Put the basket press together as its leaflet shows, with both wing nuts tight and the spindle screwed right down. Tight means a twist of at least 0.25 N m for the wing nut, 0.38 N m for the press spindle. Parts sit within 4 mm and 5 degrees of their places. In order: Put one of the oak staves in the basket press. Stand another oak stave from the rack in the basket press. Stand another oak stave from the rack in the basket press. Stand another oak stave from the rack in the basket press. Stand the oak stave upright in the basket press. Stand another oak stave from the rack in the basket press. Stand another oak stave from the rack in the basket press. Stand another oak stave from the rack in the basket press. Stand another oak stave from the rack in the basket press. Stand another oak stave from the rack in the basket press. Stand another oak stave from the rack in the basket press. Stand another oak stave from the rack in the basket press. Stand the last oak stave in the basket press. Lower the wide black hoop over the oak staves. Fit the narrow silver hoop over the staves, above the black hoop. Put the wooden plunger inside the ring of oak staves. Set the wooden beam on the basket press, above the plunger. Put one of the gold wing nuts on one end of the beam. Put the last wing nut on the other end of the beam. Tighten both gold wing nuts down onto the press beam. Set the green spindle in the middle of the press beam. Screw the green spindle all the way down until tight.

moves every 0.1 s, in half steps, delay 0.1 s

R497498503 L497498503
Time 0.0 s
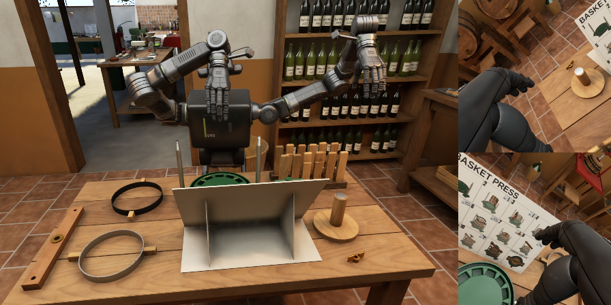C527 R492571468499600500499500400096t515488623i521606624m504606625r487607622l472604602e422557490 L610560484500600500501500600096t515512623i521394624m504394625r487393622l472396602e615569558

R497492503 L497492503
R498482505e500480511 L498480507e499482509
R498468507497500499500e498462518 L498466507497500499500e498466518
R497454510e496448523 L497454510e498450522
R497448508e500446523 L497448508e496442519
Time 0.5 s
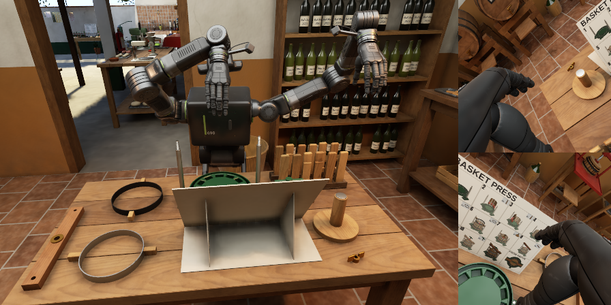C527 R493565469499600499499499400096t515488623i521606624m504606625r487607622l472604602e421550493 L610554485501600499501501600096t515512623i521394624m504394625r487393622l472396602e614563561

R497442503e501442525 L497442503e493434516
R498450501500500500500e502446523 L498450501e495440515
R497456499e501452519 L498456501e498446516
R498458501e502454516 L498456501e499450513
R498454501e502452516 L498454501e498446511
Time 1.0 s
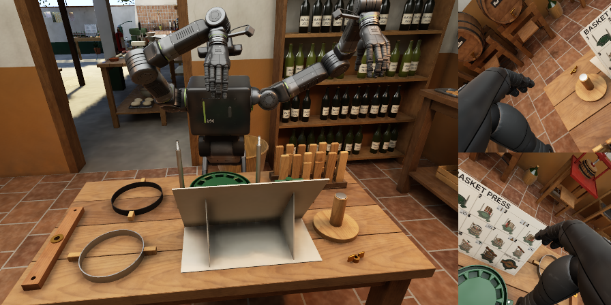C527 R492552469499600499499499400096t515488623i521606624m504606625r487607622l472604602e421537499 L610541485501600500501500600096t515512623i521394624m504394625r487393622l472396602e613547565

R498454501e502452516 L498454501e498446511
R496456501e501452515 L498454501e498448511
R497458499e501454515 L497456499e497448510
R497460499e503456514 L497458499e497450510
R497460499e502456512 L497460499e498454507
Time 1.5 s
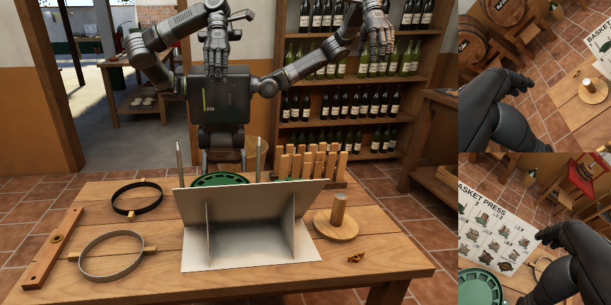C527 R492541469499600499499499400096t515488623i521606624m504606625r487607622l472604602e420525503 L610530485501600500501500600096t515512623i521394624m504394625r487393622l472396602e612532567

R497460499e502456512 L497458499e498454507
R497460499e504458509 L497458499e498454505
R497462499e504458509 L497460499e500454504
R497464499e503458507 L497462497500500500500e500456504
R497468497502500499500e500460506 L497468497e502460506
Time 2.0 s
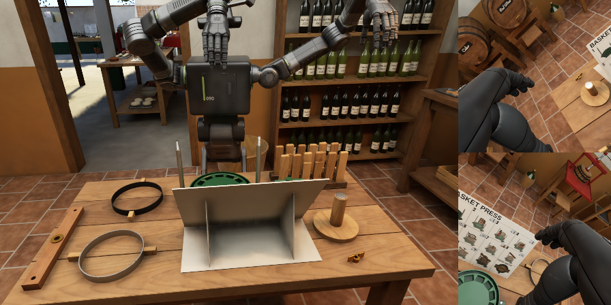C527 R493531468499600499499499400096t515488623i521606624m504606625r487607622l472604602e420514505 L610520484501600500502500600096t515512623i521394624m504394625r487393622l472396602e611520569

R497480497e501470504 L497478497e503472503
hold
L497498499
L498498501500500500500
hold
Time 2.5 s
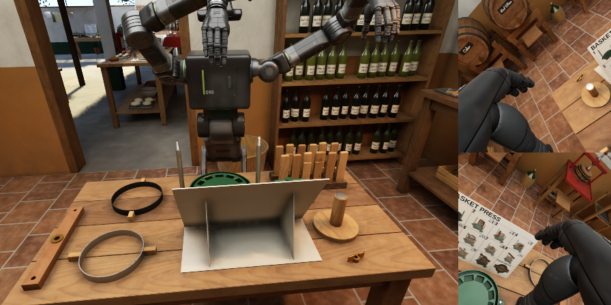C527 R492529468499600500499500400096t515488623i521606624m504606625r487607622l472604602e420510506 L610518484501600500501500600096t515512623i521394624m504394625r487393622l472396602e612517569

hold
L496496501 B499499500
B495492503
B488480508
B481467513
L481488512499500498500 B475457517
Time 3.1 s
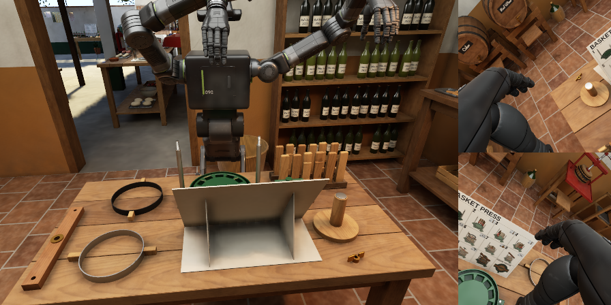C527 R491529470499600501500501400096t515488623i521606624m504606625r487607622l472604602e413510509 L608519487500600500500500600096t515512623i521394624m504394625r487393622l472396602e605516576

B471450519
B469447520
L506502498 B470448520
B474455518
B480465514
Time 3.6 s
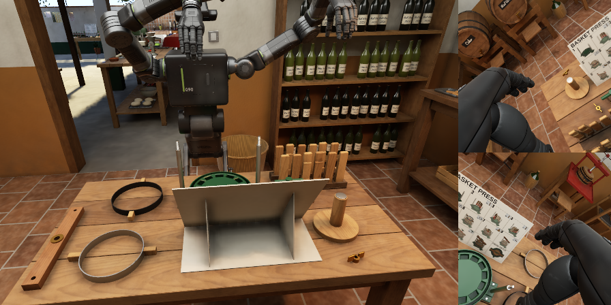C527 R469528487500600500507500400096t515488623i521606624m504606625r487607622l472604602e393510519 L585517513501600500493500600096t515512623i521394624m504394625r487393622l472396602e579517599

B487477509
hold
hold
L509502495
hold
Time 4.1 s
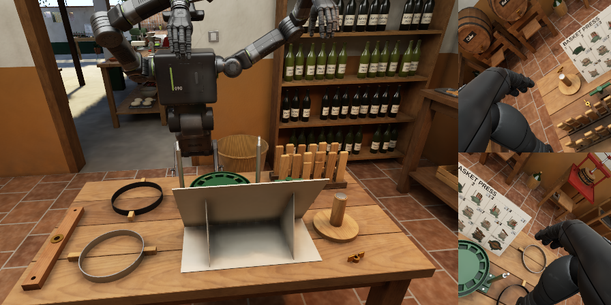C527 R464529491499600500509500400096t515488623i521606624m504606625r487607622l472604602e389510521 L579518519501600500491500600096t515512623i521394624m504394625r487393622l472396602e572517604

hold
hold
hold
hold
hold
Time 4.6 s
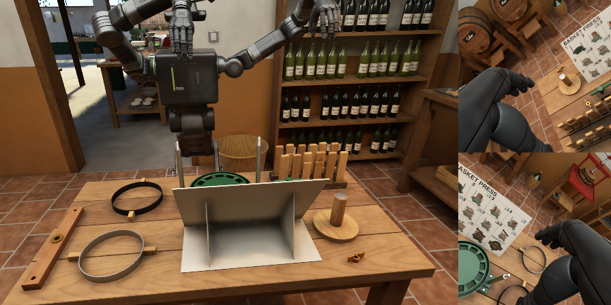C527 R464529491500600500509500400096t515488623i521606624m504606625r487607622l472604602e388510521 L579517519501600500491500600096t515512623i521394624m504394625r487393622l472396602e572516604

hold
hold
L496498501
L500502504500498500500
L512514510501494502500
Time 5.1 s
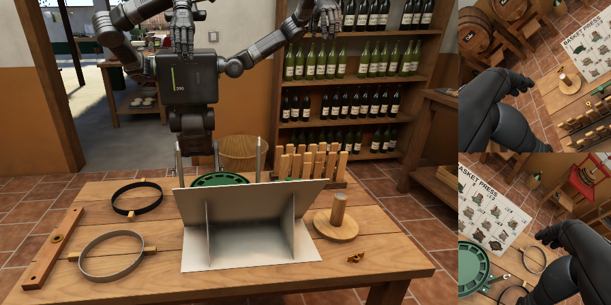C527 R464529491499600500509500400096t515488623i521606624m504606625r487607622l472604602e388510521 L580518519501600500491500600096t515512623i521394624m504394625r487393622l472396602e573517604

L526530518501492502500e514528518
L534546521501490504500e518540523
L535560523502488506500e521552522
L532572517504486505500e524564519
L523582510504488505500e526572511
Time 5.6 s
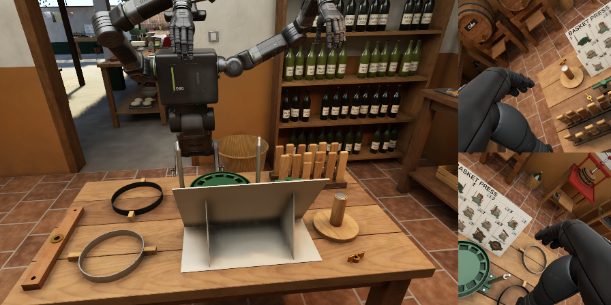C527 R465529491499600500509500400096t515488623i521606624m504606625r487607622l472604602e388510521 L587529524497600501482498598096t515512623i521394624m504394625r487393622l472396602e577528609

L513590499504492505500e525578503
L498594488504496505500e522582491
L482590475503500503500
L464580462503504501500
L450570453502506499500e511562457
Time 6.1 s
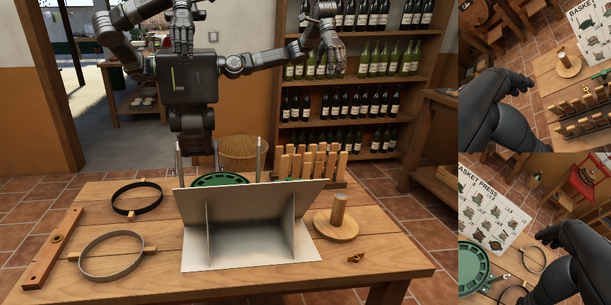C527 R465529491499600500509500400096t515488623i521606624m504606625r487607622l472604602e388510521 L588553521493600503478495597096t515512623i521394624m504394625r487393622l472396602e583549606

L439554448500508496500e507560450
Re505496502 L434540446498512494500e504552445
L434524451495512493500e500534451
L437516458495512493500e498528456
L446508465495510493500e498518460
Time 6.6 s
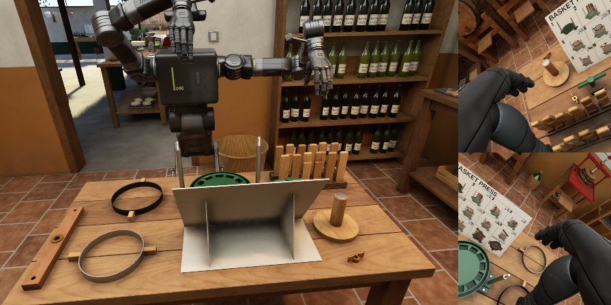C527 R464529491499600500509500400096t515488623i521606624m504606625r487607622l472604602e388510521 L573565508497600503486497599096t515512623i521394624m504394625r487393622l472396602e583560593

L458502475496508495500e497508471
L473500487497504497500
L488498496
L496498500
hold
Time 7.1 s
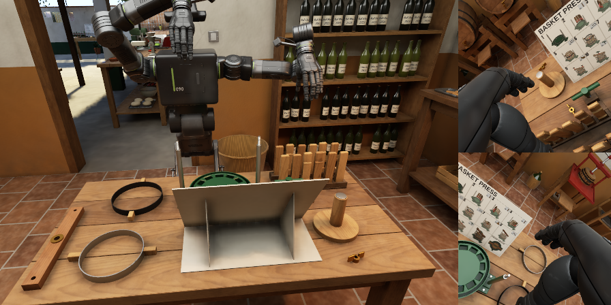C527 R464529491499600500509500400096t515488623i521606624m504606625r487607622l472604602e388510521 L565566503500600500491500600096t515512623i521394624m504394625r487393622l472396602e583562588

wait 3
L496496501
L495494504
hold
L496496501
hold
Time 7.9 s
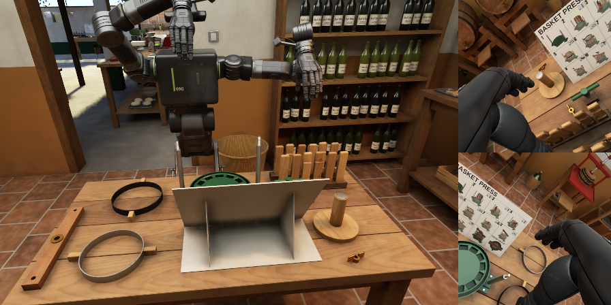C527 R465529491499600500509500400096t515488623i521606624m504606625r487607622l472604602e388510521 L565566504500600500491500600096t515512623i521394624m504394625r487393622l472396602e583562588

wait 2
R501500502501500497500
R507504506504498494500
R514510509509494490500
R523516515514492486500e499510492
R529520519518492480500e496512491
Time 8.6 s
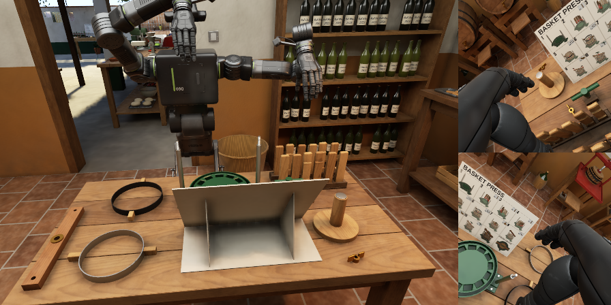C527 R468531493505600506513505401096t515488623i521606624m504606625r487607622l472604602e388512520 L565566504500600500491500600096t515512623i521394624m504394625r487393622l472396602e583562588

R535520525525492475500e496516489
R543520533529490470500e497522486
R547516540534490466500e496526484
R552512546541490461500e495532482
R554502550547492456500e497532482
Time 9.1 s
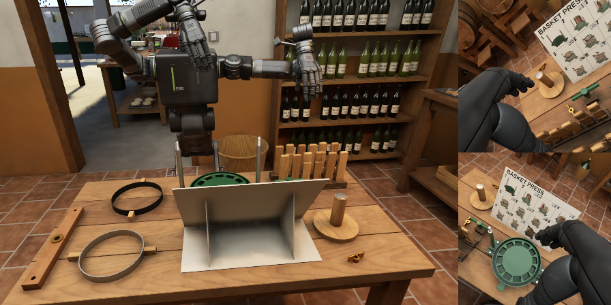C527 R481536502530589534525527407096t515488623i521606624m504606625r487607622l472604602e387518516 L565566504500600500491500600096t515512623i521394624m504394625r487393622l472396602e583561589

R554490556555494453500e493538481
R552476557560496451500e493540481
R549462556568500448500e492548479
R542444548575504445500e490550480
R532426533584508444500e488554481
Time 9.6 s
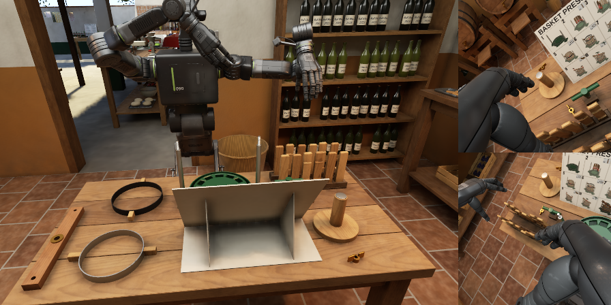C527 R496527518558538572546557432096t515488623i521606624m504606625r487607622l472604602e384529512 L565566503500600500491500600096t515512623i521394624m504394625r487393622l472396602e583562589

R520414514591510446500e489554483
R508404488600514449500e485562484
R497402458609516449500e485564484
R483410429614516452500e485566489
R470422406620516456500e486566491
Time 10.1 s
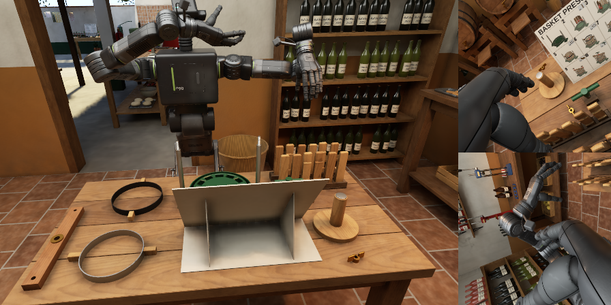C527 R499500511564446555571569486096t515488623i521606624m504606625r487607622l472604602e381543508 L565566503500600500491500600096t515512623i521394624m504394625r487393622l472396602e583562589

R462440397623512463500e489560494
R459454400624504467500e494552496
R461464414620496471500
R459476428615490475500
R450482431611490477500
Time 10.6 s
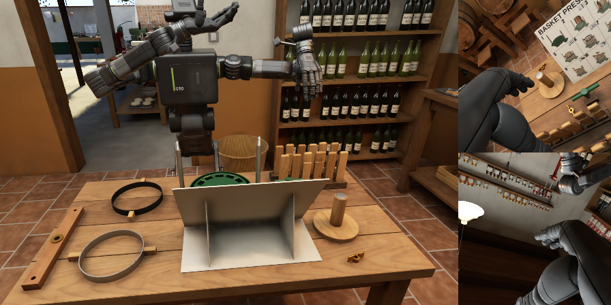C527 R489488484545416470585530542096t515488623i521606624m504606625r487607622l472604602e379555507 L565566503500600500491500600096t515512623i521394624m504394625r487393622l472396602e583562589

R440492429604492479500
R431506428597496484500e470512505
R430522435592496488500e472514506
R432538447591494493500e469516508
R435550461588494496500e467512508
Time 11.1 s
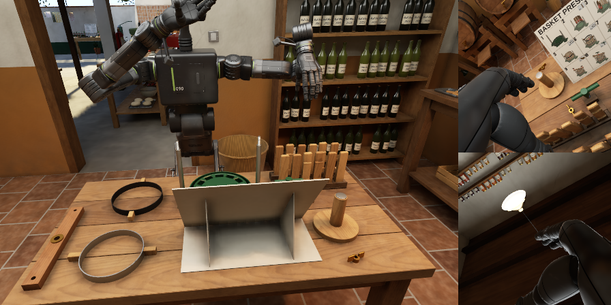C527 R473493464539464415584476549096t515488623i521606624m504606625r487607622l472604602e371559509 L565565503500600500491500600096t515512623i521394624m504394625r487393622l472396602e583561589

R430568473590492500500e459516511
R409586475591496502500e447524518
R369610467594504505500e424534531
R331630456590516506500e405544547
R309636460584524506500e400544558
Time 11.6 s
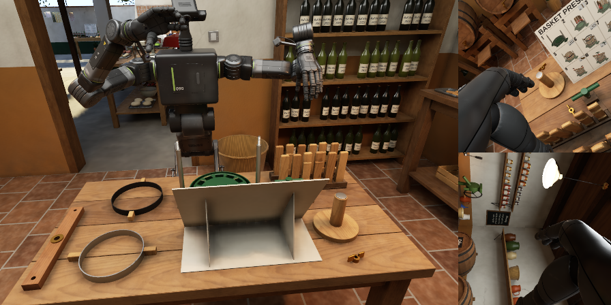C527 R444521455538537415584448515096t515488623i521606624m504606625r487607622l472604602e353566515 L565566503500600500491500600096t515512623i521394624m504394625r487393622l472396602e583561589

R312628478573528506500e407536564
R322620500569530506500e411528571
R336606520562528506500e422518571
R347592537559526507500e429510572
R362578549554524507500e439502569
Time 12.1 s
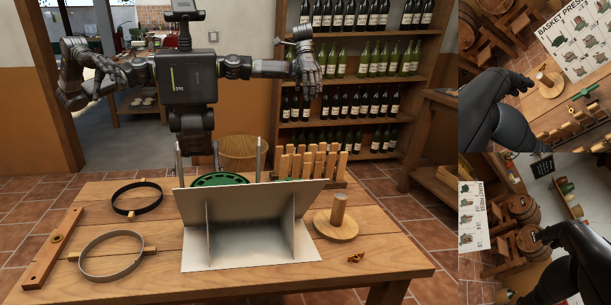C527 R399553457518582445584458465096t515488623i521606624m504606625r487607622l472604602e331574534 L565566503500600500491500600096t515512623i521394624m504394625r487393622l472396602e583561589

R376566556548522507500e446496566
R390554560544520509500e452492564
R403542561540518508500e461490556
R416532560537518507500e468488551
R431524559533514507500e471482548
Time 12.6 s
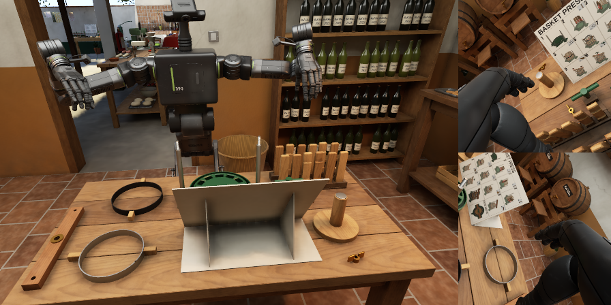C527 R372567473506597478577481439096t515488623i521606624m504606625r487607622l472604602e319572550 L565565504500600500491500600096t515512623i521394624m504394625r487393622l472396602e583561589

R441516553528512506500e475480542
R451512547524510506500e483486532
R461508539519508505500e487488527
R471506530515506505500e491492521
R478502521510506503500e494494513
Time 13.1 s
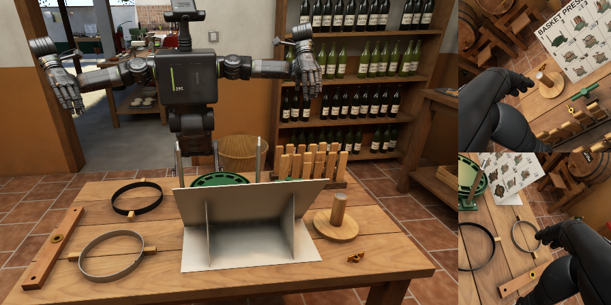C527 R359571486500600497572498431096t515488623i521606624m504606625r487607622l472604602e315568559 L565565504500600500491500600096t515512623i521394624m504394625r487393622l472396602e583562589

R488500513507504502500
hold
hold
hold
hold
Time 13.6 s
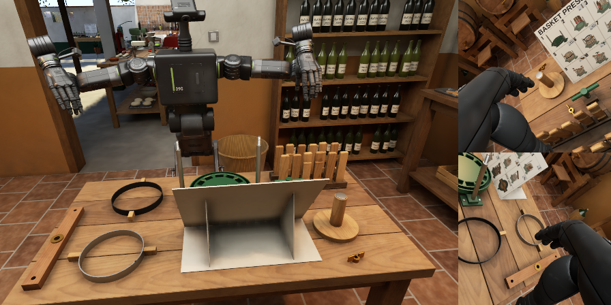C527 R358571488499600500571500430096t515488623i521606624m504606625r487607622l472604602e314568560 L565565504500600500491500600096t515512623i521394624m504394625r487393622l472396602e583562589

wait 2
Li501500500r500516501l500505502
Li502500500m501500500r500543492l502529507
Li502500500m502500500r502562465l506558491
Lr503547448l507558463
Ll505531455
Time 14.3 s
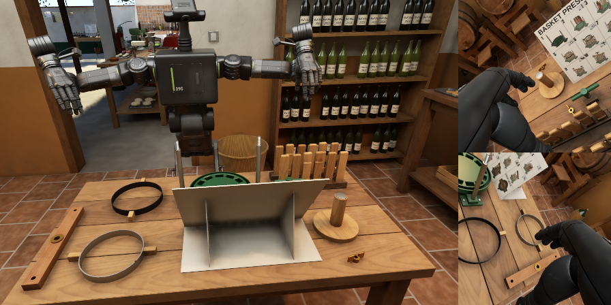C527 R358571488499600500571500430096t515488623i521606624m504606625r487607622l472604602e314568559 L565565504500600500491500600096t515512623i523395624m506394625r489458588l478455593e583562589

Lr501503481l501506468
hold
Lr500499496l500500495
hold
Ri501500500m501500500r500484501l500495503 Lr500500498
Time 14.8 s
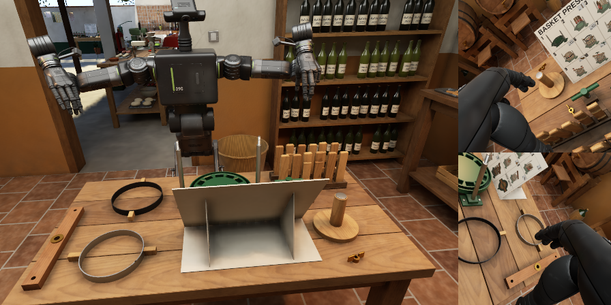C527 R358571488499600500571500430096t515488623i521606624m504606625r487607622l472604602e314568559 L565565504500600500491500600096t515512623i523394624m506394625r490460567l479461560e583562589

Ri502500500r500456492l502471507 Lr500500499
Ri502500500m502500500r502438465l507442492
Rr503454448l507442462
Rr502480457l503468453
Rl500495469
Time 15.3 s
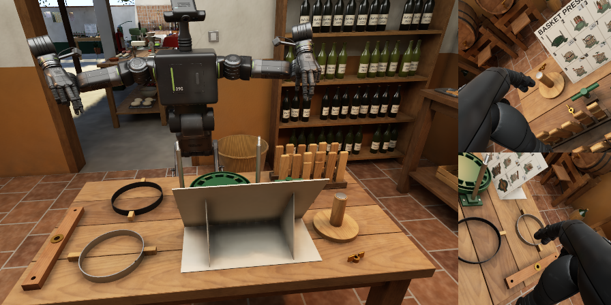C527 R358571488499600500571500430096t515488623i523606624m506606625r490540573l478537572e314568559 L565565504500600500491500600096t515512623i523394624m506394625r490460566l478461559e583562589

Rr500500494l500502488
Rr500501497 L500500500t500498500i500505501m500502500
Rl501500498 L498520505t500493501i500510501m500507500
Rr500500499 L496546512t500488501i501514501m500512500
L496572519t500486501i501512500m500512500
